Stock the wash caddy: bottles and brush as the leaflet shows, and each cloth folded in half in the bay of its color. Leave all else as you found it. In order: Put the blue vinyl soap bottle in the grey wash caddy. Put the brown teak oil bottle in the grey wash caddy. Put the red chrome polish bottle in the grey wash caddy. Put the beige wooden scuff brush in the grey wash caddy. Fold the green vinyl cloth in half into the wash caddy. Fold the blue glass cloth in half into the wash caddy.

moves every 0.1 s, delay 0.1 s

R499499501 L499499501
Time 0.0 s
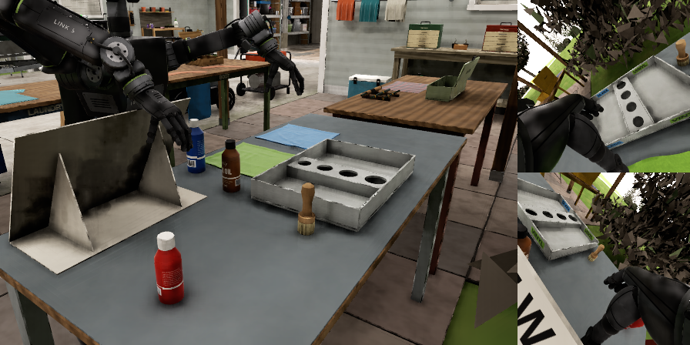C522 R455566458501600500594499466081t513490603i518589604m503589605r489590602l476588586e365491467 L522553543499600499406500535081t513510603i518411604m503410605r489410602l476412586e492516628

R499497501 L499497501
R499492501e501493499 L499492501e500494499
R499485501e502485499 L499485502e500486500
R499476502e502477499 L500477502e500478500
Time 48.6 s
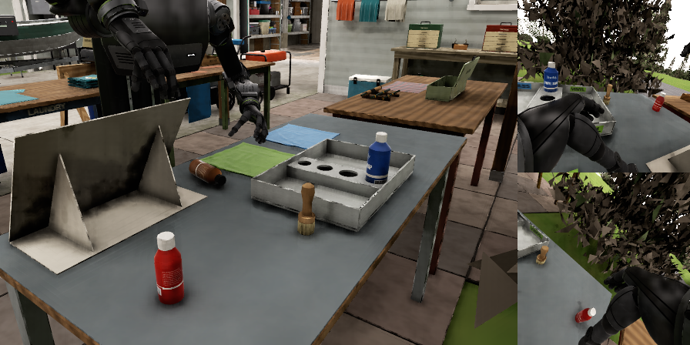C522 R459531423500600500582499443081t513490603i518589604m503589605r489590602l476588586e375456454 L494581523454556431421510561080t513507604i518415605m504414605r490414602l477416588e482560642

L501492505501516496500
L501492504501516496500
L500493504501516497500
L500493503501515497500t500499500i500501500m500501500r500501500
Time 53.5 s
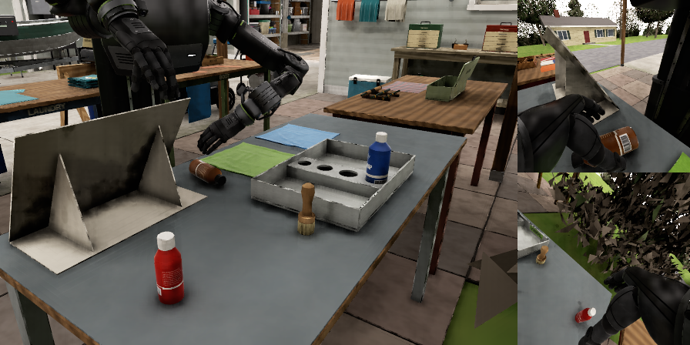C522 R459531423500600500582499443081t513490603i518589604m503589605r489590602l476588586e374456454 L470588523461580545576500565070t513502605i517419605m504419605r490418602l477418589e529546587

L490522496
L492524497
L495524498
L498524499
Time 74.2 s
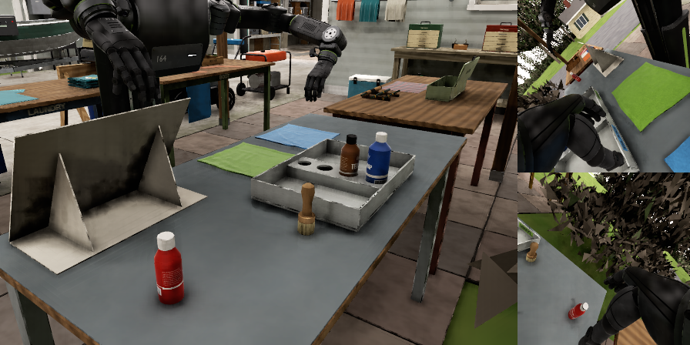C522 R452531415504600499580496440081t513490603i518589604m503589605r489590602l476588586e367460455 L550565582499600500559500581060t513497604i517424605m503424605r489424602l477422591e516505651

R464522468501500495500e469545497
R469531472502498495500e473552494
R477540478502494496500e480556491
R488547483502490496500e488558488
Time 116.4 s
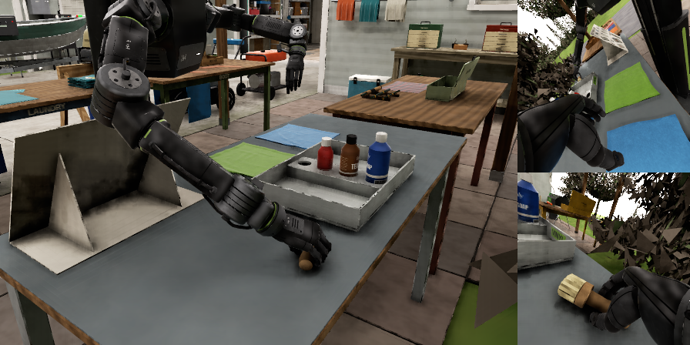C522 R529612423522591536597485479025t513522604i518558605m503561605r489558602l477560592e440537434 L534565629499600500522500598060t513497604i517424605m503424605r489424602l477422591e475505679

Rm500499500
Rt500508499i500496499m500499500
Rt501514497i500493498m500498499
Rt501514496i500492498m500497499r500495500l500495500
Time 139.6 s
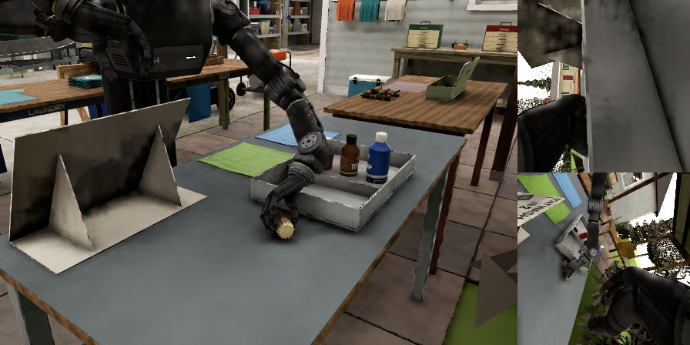C522 R449524422533588465582491557040t512513604i518566605m503566605r489566602l477568592e348500445 L518612446509578438599500514030t512481604i518441606m503437605r490438602l477441592e523551543

Lt501479494i500510497m500506499r500504499
Lt501480494i500510497m500507498
Lt502484495i500508498m500506499r500502500l500503500
Lt500494499r500501500l501503499
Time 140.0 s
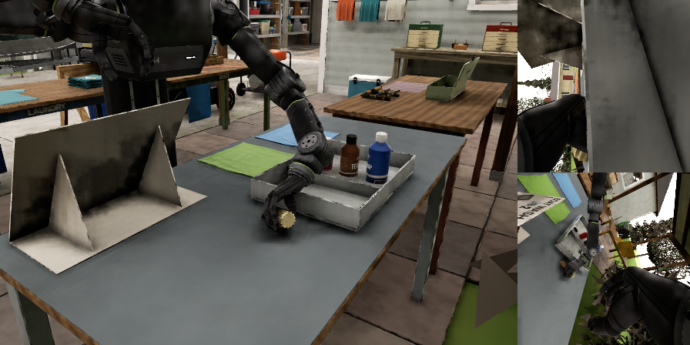C522 R449524422533588465582491557040t512513604i518566605m503566605r489566602l477568592e348500445 L518612446509578438599500515004t514464600i518450603m503444603r490441601l476441592e523551543

Li500504500m500503500r500501500l501504499
Lt499495499i500504500m500503500l501504499
Lt500493498r500501500
Lt500491497i500504499m500503500r500501500
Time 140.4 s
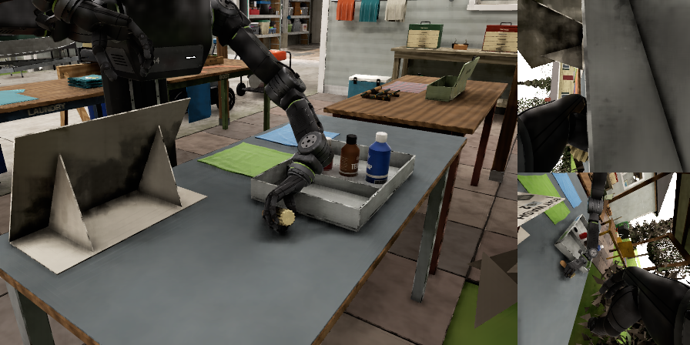C522 R449524422533588465582491557040t512513604i518566605m503566605r489566602l477568592e348500445 L518612446509578438599500515002t514465601i518452603m503448603r490442601l476443592e523551543

Lr500501500
L500498501i499505499r500501500
L500497501t499490497m500501500r500501500
L500493501t499490496r500501500e505494501
L499489502t500489496m500501500r500501500l502503500e508494503
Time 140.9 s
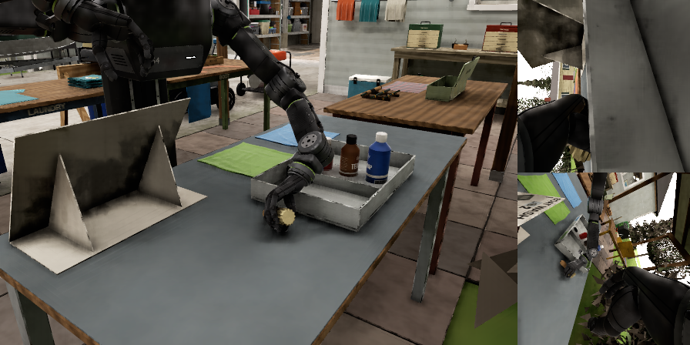C522 R449524422533588465582491557040t512513604i518566605m503566605r489566602l477568592e348500445 L518612446509578438599500515000t513464602i517453604m504450603r490444601l476443591e524551543

L499485502
L499483503i500506498m500502500r500501500l501502500
L499482501i500507498l500502500
L499483501r500501500
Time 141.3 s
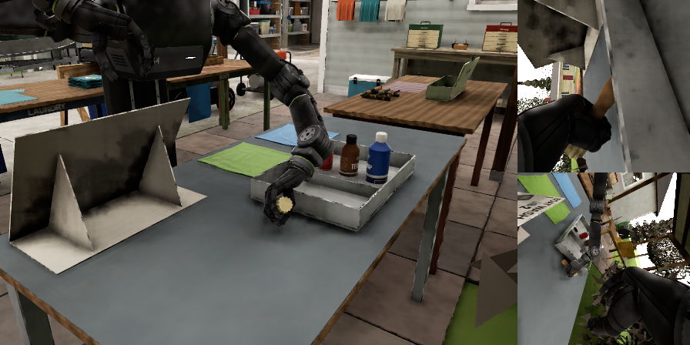C522 R449524422533588466582491557040t512513604i518566605m503566605r489566602l477568592e348500445 L517607447509578438599500515000t513462601i517453604m504452604r490444601l478445592e526549544

L500484500
L500486500t500492497m500501500r500501500l500502500
L501489501
L500492501t501491497i500507498r500501500l500503500
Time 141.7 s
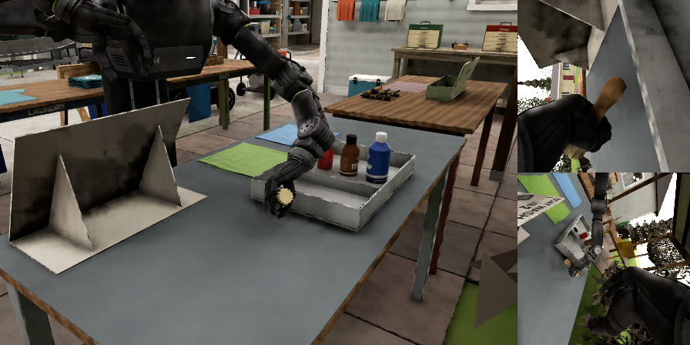C522 R449524422533588465582491557040t512513604i518566605m503566605r489566602l477568592e348500445 L517603446509578438599500515000t513462601i517454604m504453603r490445601l477445592e528547545

hold
Lt501490496i500507497
L500499502t501489496m500501500r500501500l500503499
hold
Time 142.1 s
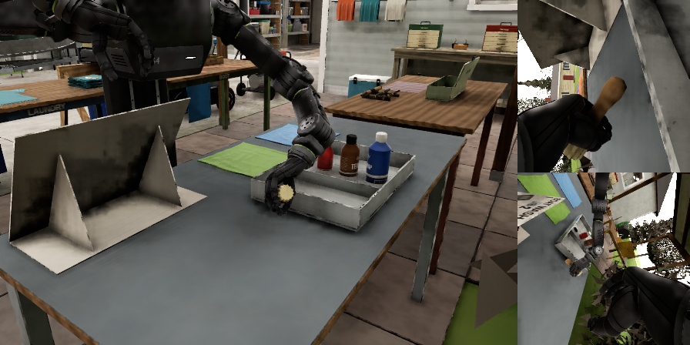C522 R449524422533588465582491557040t512513604i518566605m503566605r489566602l477568592e348500445 L517601446509578438599500514000t513462602i517455604m504453603r490446601l477447592e529547546

hold
Li500508497r500501500l500501500
hold
hold
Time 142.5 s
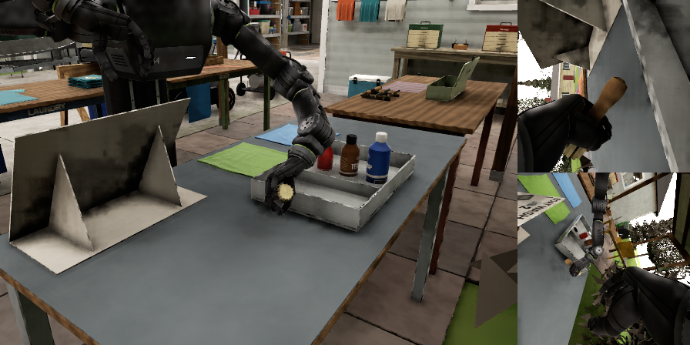C522 R449524422533588465582491557040t512513604i518566605m503566605r489566602l477568592e348500445 L517601446509578438599500514000t513462602i518454604m504454603r490447601l477447591e529547546

Lr500501500
hold
hold
Lt501489495
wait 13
L500495501
L499489502500499500500
L498479502500499501500
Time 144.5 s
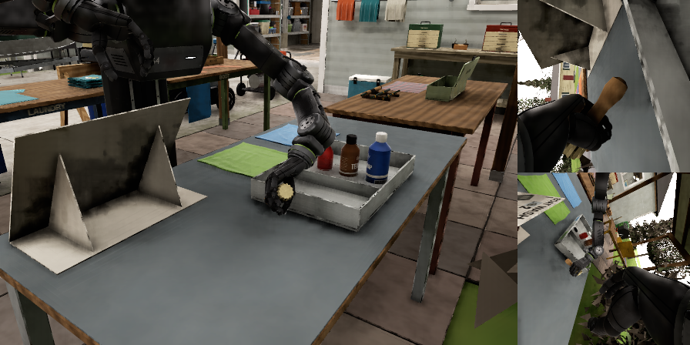C522 R449524422533588465582491557040t512513604i518566605m503566605r489566602l477568592e348500445 L517601446509578438599500515000t513462602i518455604m504454603r490448601l477447591e529547546

L497469504499498502500
L496460505499498504500
L495457506499498505500e516484511
L494462507499497506500t501487494i498510496m500502499r500501500l501502500
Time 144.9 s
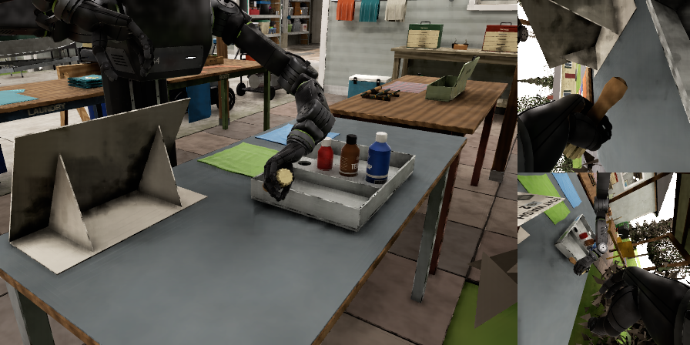C522 R449524422533588466582491557040t512513604i518566605m503566605r489566602l477568592e348500445 L516589447509578438598503517000t513462602i518455604m504454603r490448601l477447591e534543550

L493469508499497507500t502484493i498512496
L493476510499496509500t503482491i499513495m500503499r500502500
L494480511499495510500t502485493i500512495m500501500
L494483514499494512500t502490496i500509496m500499500
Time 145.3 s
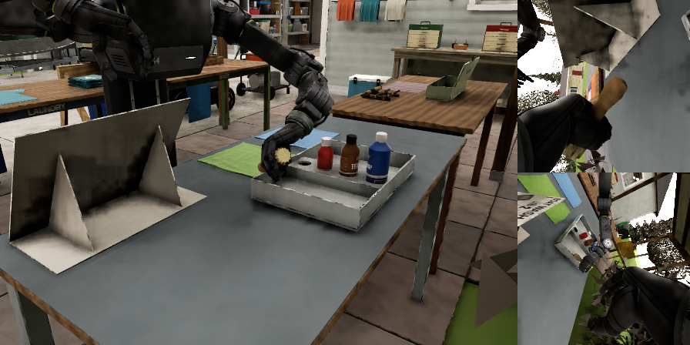C522 R449524422533588466582491557040t512513604i518566605m503566605r489566602l477568592e348500445 L514580450505578437597512522000t513462602i518455604m503456603r490450601l477447592e537541554

L494485516499494513500
L495486518498493515500
L496487519498492516500t502487494r500501500
L497488521498491517500m500501500
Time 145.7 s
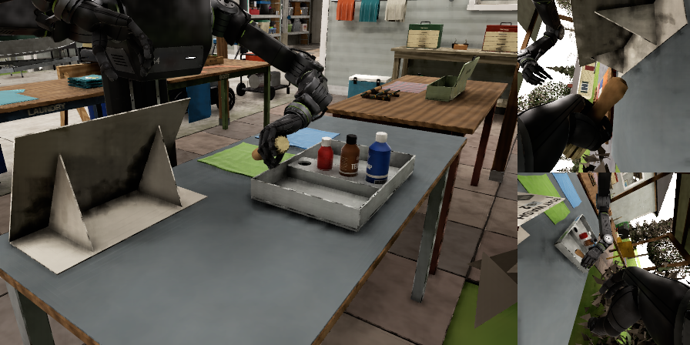C522 R449524422533588466582491557040t512513604i518566605m503566605r489566602l477568592e348500445 L512576454499577436593525528000t513462602i518455604m503454603r490451601l477447592e538542559

L497489521498491518500t502485493i499510496r500501500
L498489523498491519500t502483491i498512494m500502499r500502500
L499490523498491519500t502482491i498513494
L499491524498490520500t503482491m500502499
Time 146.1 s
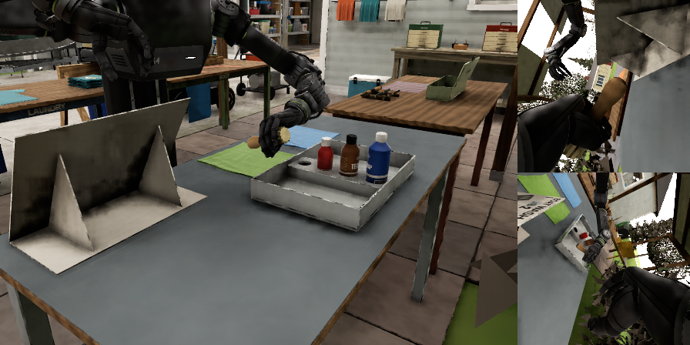C522 R449524422533588466582491557040t512513604i518566605m503566605r489566602l477568592e348500445 L511572461490575434582543536000t512461601i516455604m503455603r490452601l477447592e538545569

L499492524498490520500r500502499
L499494525497490520500i503514494l500502500e491512533
L499495525497490520500
L500496525497490520500l499502500
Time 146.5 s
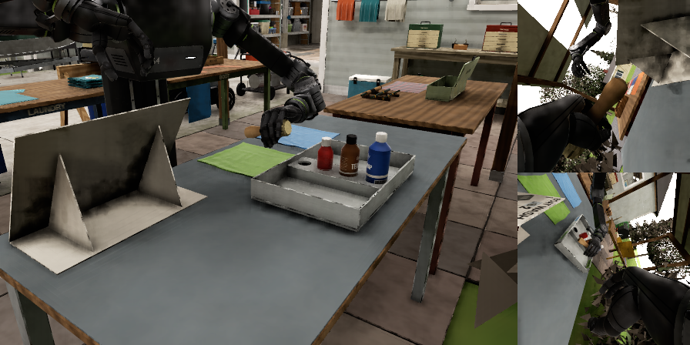C522 R450524422533588466582491557040t512513604i518566605m503566605r489566602l477568592e349500445 L510569469481569430564563544000t513460601i521457603m503456602r490455600l477448592e535550583

L500497525498490520500m500502499l500503499
L500498524498490520500t502487494i495507497l501504499
L500498523498490519500
L500499522498490518500t503488494i496509495
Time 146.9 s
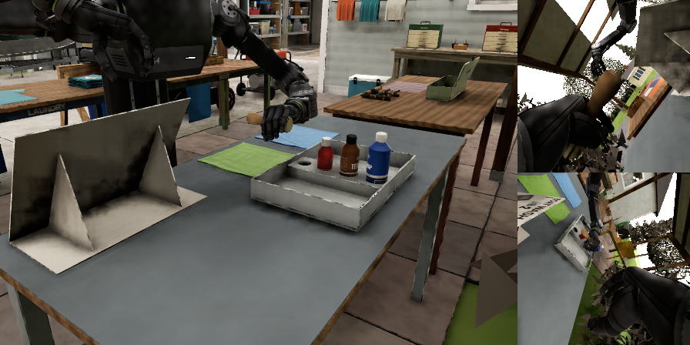C522 R450524422533588466582491557040t512513604i518566605m503566605r489566602l477568592e349500445 L510568476475563426545575549000t512456600i519459603m503456603r490455600l476450591e531553591

L501500521498491517500t505487493i499511494m501503499
L501501520498491517500i499510495
L502502519498491517500e468518521
L502501519498491518500t507487494e464520519
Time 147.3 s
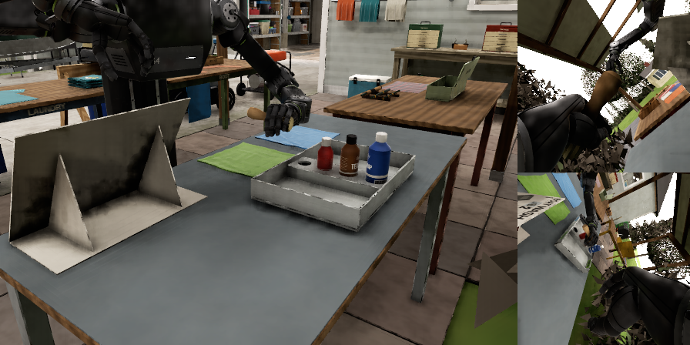C522 R450524422533588466582491557040t512513604i518566605m503566605r489566602l477568592e349500445 L511568482471556422524583550000t510457600i516460602m503455603r490455600l476450591e523558600

L502501519498491517500t508485493i501508496e461520518
L502502519498491517500t509485492e460518517
L502502519498491517500l501501500e460516516
L502503520498491517500t507486493
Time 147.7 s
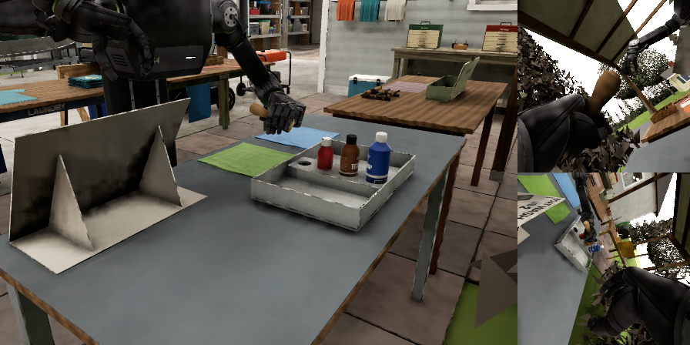C522 R450524422533588466582491557040t512513604i518566605m503566605r489566602l477568592e349500445 L512568489469547417499587550000t511457600i518460602m503455603r490455600l476450591e508565607

L502503520498491517500l500502500
L502504520497491517500e458511512
L502504520498491517500t507486493e454511510
L502505520498491517500l501503500e453510508
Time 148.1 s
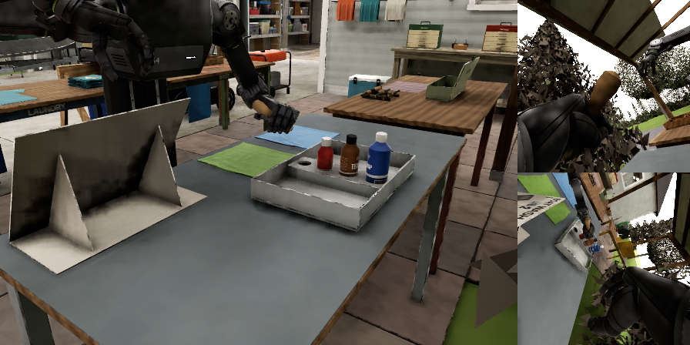C522 R450524422533588465582491557040t512513604i518566605m503566605r489566602l477568592e349500445 L512569495469539413478586546000t511457600i518460602m503455603r490455600l476450591e495568612

L502504520498491517500e457506508
L502504519498491517500e459504506
L503504519498491517500t508486493l501504499e460503505
L503504519498491517500
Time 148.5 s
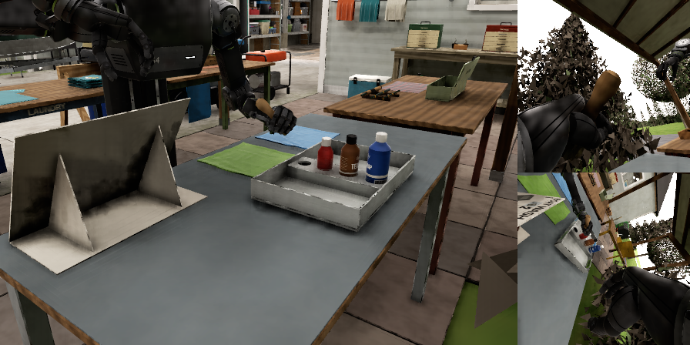C522 R450524422533588465582491557040t512513604i518566605m503566605r489566602l477568592e349500445 L513570501471531409457580541000t511457600i518460602m503455603r490455600l476451592e481570614

L504504520498491517500t507489495i499507497m500503499r500500501
L504503519498491517500t507492496i499506497m500502499r500499501
L505504519498491517500t507494498i499505498m500501500l501502500e465498502
L504504518498491517500t508492497i499506497m500502499r500501500
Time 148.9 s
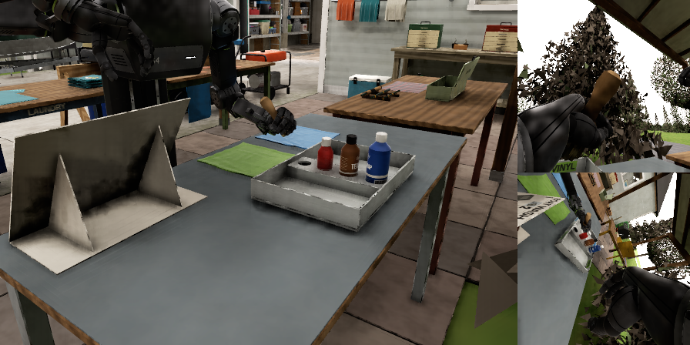C522 R449524422533588466582491557040t512513604i518566605m503566605r489566602l477568592e349500445 L515571506475525406440572535000t511457600i518460603m503455603r490454601l476452591e473570616

L504505518498491517500t508493498i499505498m500501500r500501500e464497498
L504505518498491517500t508490496i499506497m501502499l501503499e467496498
L505505517498491517500t508493497i499505497m501501499
L508505517498490518500r500501500
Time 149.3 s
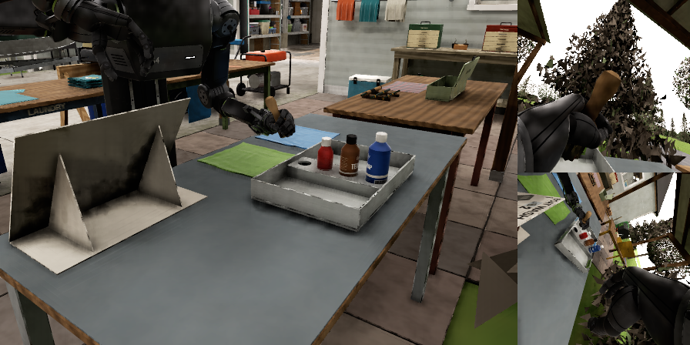C522 R449524422533588465582491557040t512513604i518566605m503566605r489566602l477568592e349500445 L517573513481517403423558526000t511458600i517460603m504455603r490455601l476452591e460568615

L512505516498490519500t509493497i500505498
L518506515498489520500
L524506514498489521500
L529507512498489521500t508490496i499507496m500503499r500501500
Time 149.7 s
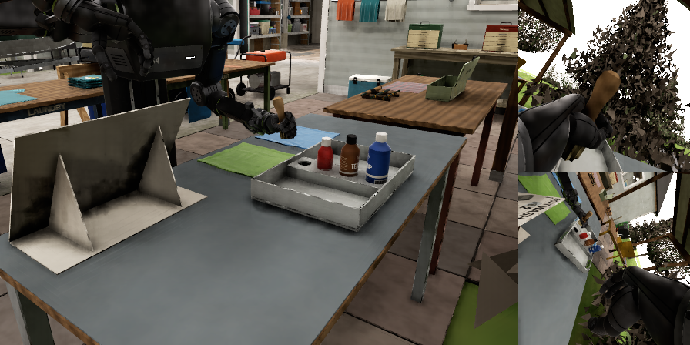C522 R449524422533588465582491557040t512513604i518566605m503566605r489566602l477568592e349500445 L521575517488512401411542516000t512458600i518460603m504455603r490456601l476453591e456567616

L532508510498490519500t509488494i498509495
L530510507498492515500t509486493i498510495m500504499r500502499
L527513505499494510500
L520518503
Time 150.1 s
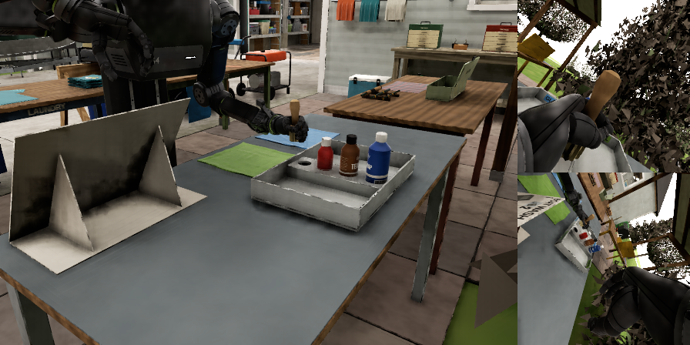C522 R449524422533588465582491557040t512513604i518566605m503566605r489566602l477568592e349500445 L531577520496508400403523506000t512457600i518460602m503456604r490457601l476453591e458567616

L515521502500498502500l501502500
L509520501t509489495i498508496m500502499
L506515501t509487493i498509495m500503498
L503508501t510486493l502503499
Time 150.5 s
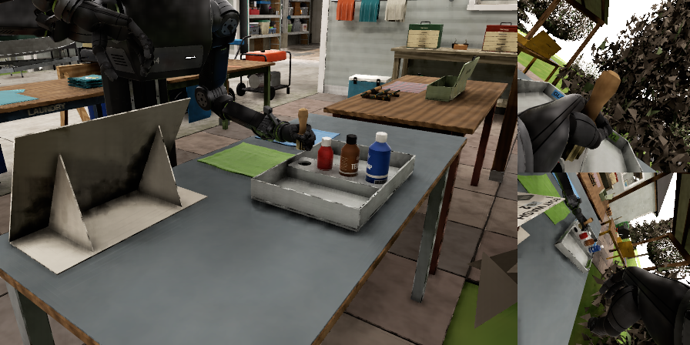C522 R449524422533588465582491557040t512513604i518566605m503566605r489566602l477568592e349500445 L536584520498508400402520503000t510458600i516460602m503455604r490458600l475452592e460570613

Lt510492497i500505498m501501499r500499501
L500501502t507495498i497506497
hold
Lt508494498r500501500
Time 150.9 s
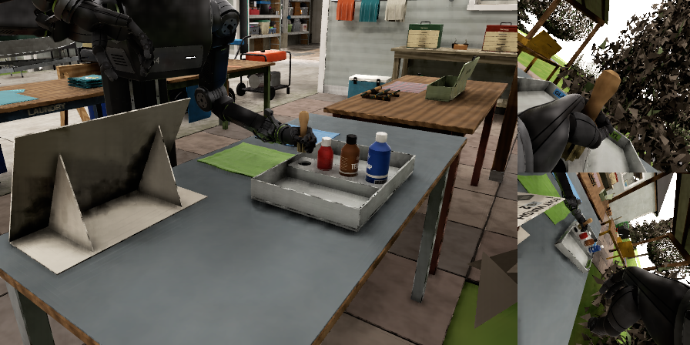C522 R449524422533588465582491557040t512513604i518566605m503566605r489566602l477568592e349500445 L536585520498508400402520503000t513457600i519461603m504455603r490457601l476453591e460571611

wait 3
L500500500
hold
hold
L500500501
hold
hold
L500500501501500500500
L501500500503500500500
L501501499506500500500
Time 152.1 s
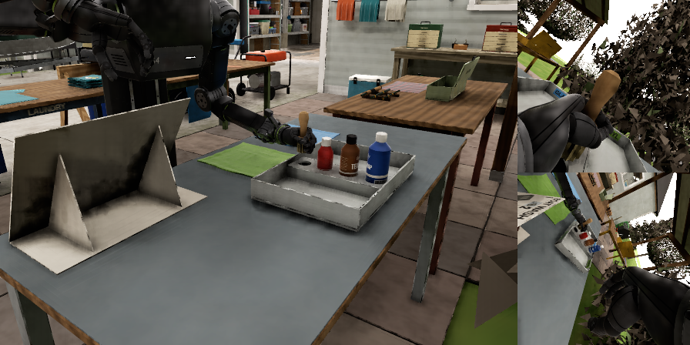C522 R449524422533588465582491557040t512513604i518566605m503566605r489566602l477568592e349500445 L536586520498508400402520503000t513457600i519461603m504455603r490458601l476453591e460570612

L503502498508500501500
L504504497508499501500l502502499e511498507
L504506497508499500500e511499505
L503508497506499500500e507500500
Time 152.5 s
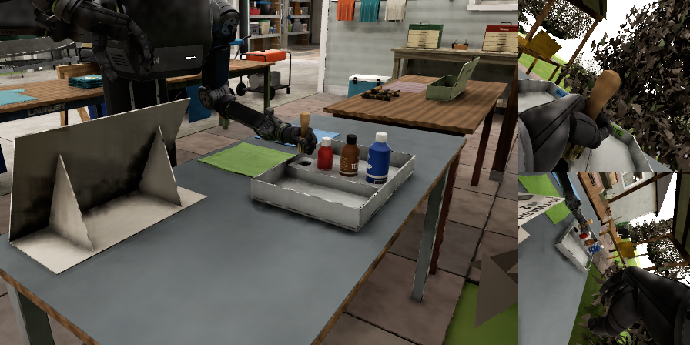C522 R449524422533588465582491557040t512513604i518566605m503566605r489566602l477568592e349500445 L537587519498515401402519505000t513457600i519461603m504455603r490458601l477453591e463570614

L501510498505500500500e504501499
L500511500t508493497l501501500e500502496
L500511501e497503494
L500508501e497502495
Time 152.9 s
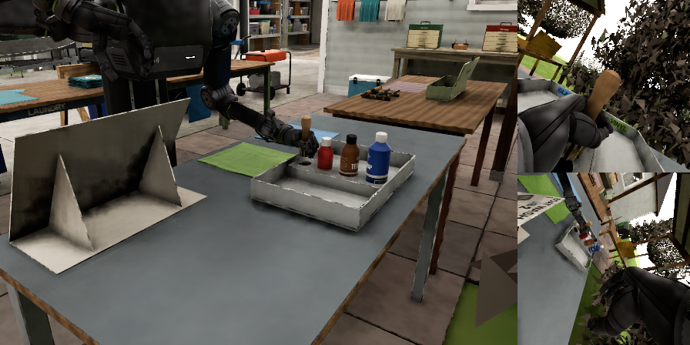C522 R449524422533588465582491557040t512513604i518566605m503566605r489566602l477568592e349500445 L538590518499521402402519505000t513457600i519461603m504455603r490458601l477453591e465570614

L501505501e499502496
Le500501498
hold
hold
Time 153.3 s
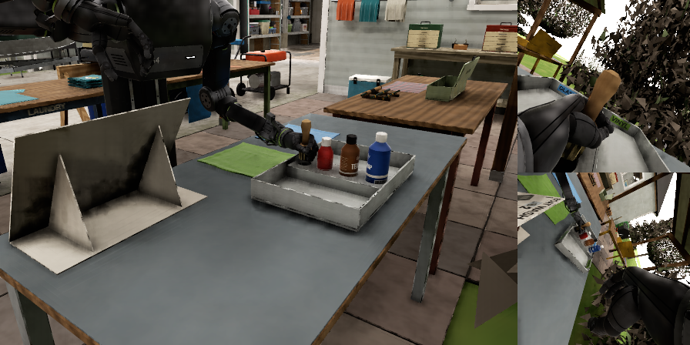C522 R449524422533588465582491557040t512513604i518566605m503566605r489566602l477568592e349500445 L538592518499522402402519505000t513457600i519460603m504455603r490458601l477452591e464571612

hold
L500500501
L500501501
L499502501
L499503501
L499504501
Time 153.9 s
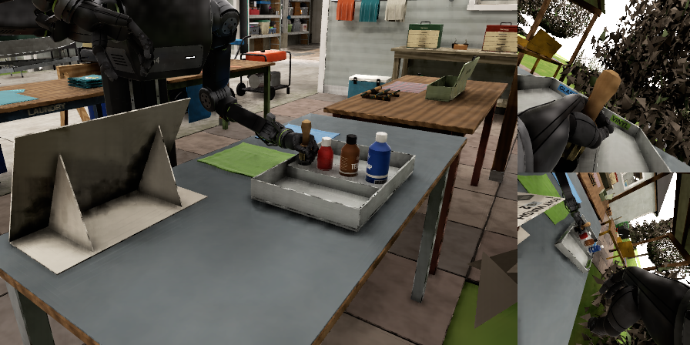C522 R449524422533588465582491557040t512513604i518566605m503566605r489566602l477568592e349500445 L538593518499522402402519505000t513457600i519460603m504455603r490458601l477452591e464571612

hold
L499503502
hold
hold
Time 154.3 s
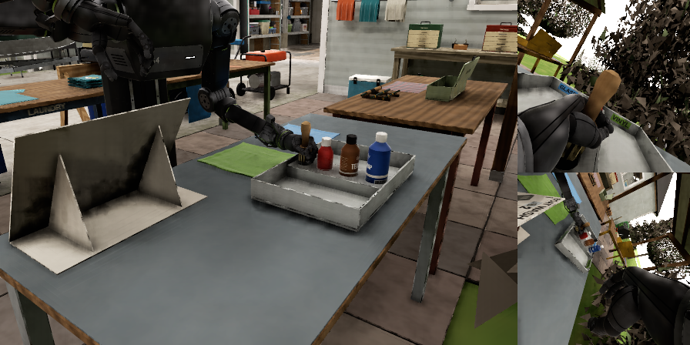C522 R449524422533588465582491557040t512513604i518566605m503566605r489566602l477568592e349500445 L538594518499522402402519505000t513457600i519460603m504455603r490458601l477452591e463571611

L500500501
hold
hold
Lt504497499i498504498l501501500
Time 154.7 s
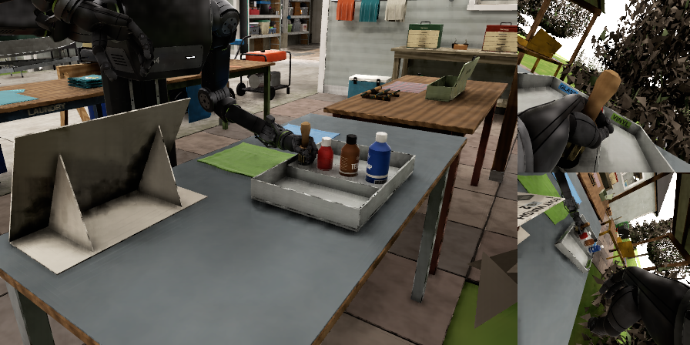C522 R449524422533588465582491557040t512513604i518566605m503566605r489566602l477568592e349500445 L538594518499522403402519505000t513457600i519460603m504455603r490458601l477452591e463571611

Lt500501500i500501500m500501500l500500501
Li501499500m500499500r500499500l500499500
Li501499500m500499500
hold
Lt501502501i500499500m500499500r500498500l501499500
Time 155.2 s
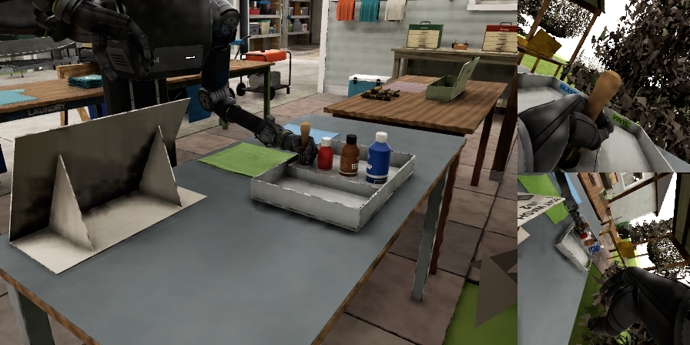C522 R449524422533588465582491557040t512513604i518566605m503566605r489566602l477568592e349500445 L538594518499522403402519505000t512458600i520459603m504455603r490457601l476450592e463571611

Lt501504501i500497500m500497500r500497500l500498500
Lt501505501i500496500l500498500
Lm500498500l501498500
Lt502506502i500496501
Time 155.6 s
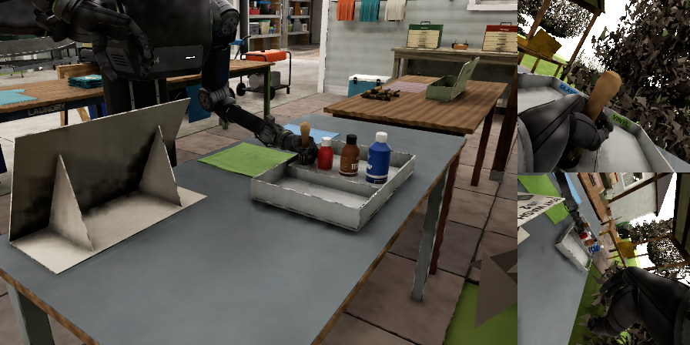C522 R449524422533588465582491557040t512513604i518566605m503566605r489566602l477568592e349500445 L538594518499522403402519505000t512458599i520458602m504453603r490455601l476448591e463571611

Lt502508503i501495501m500499500r500498500l500498500
Lt503509503i501497501l500499500
Lt502507503i500497501m500498501r500495500
Lt500503501i499498501m500498501r500495501
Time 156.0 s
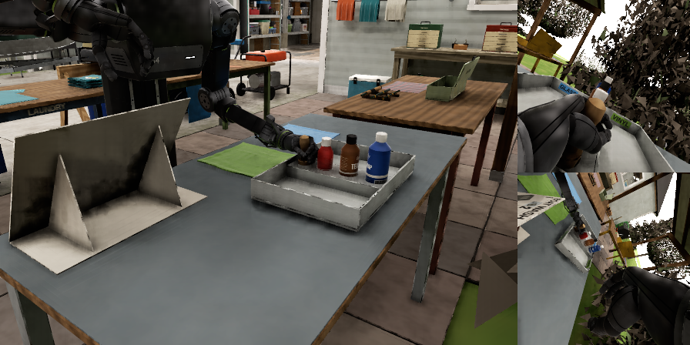C522 R449524422533588465582491557040t512513604i518566605m503566605r489566602l477568592e349500445 L538594518499522403402519505000t513465601i520454603m504451603r490453601l477446591e463571611

hold
Lt499500500r500498500
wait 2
L500497501t500504501i500497501m500497501r500498500l500498500
L500494501t500507502i499494501m500496501r500497501l500497500
